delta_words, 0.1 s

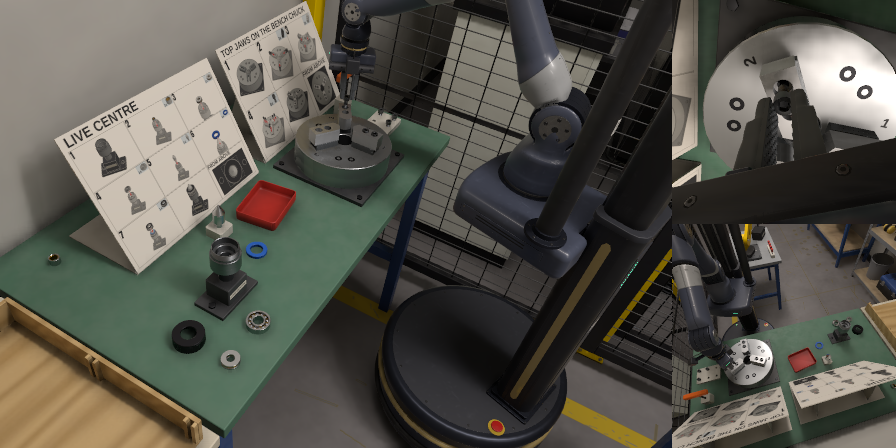R 107 701 1268, 0 100 0, 100 0 2, 14. Base. Camera 863, 7 67 74, 99 -11 0

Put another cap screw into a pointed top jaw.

R down 14 close 4 B500500500
